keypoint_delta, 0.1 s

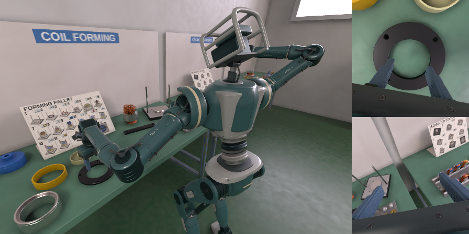R 345 155 1196, -44 47 77, 87 0 50, 110. L -375 545 600, -7 100 5, 51 -1 86, 62. Base. Camera 599, 1 43 90, 100 -2 0

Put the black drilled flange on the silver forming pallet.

L501501499 B500500500
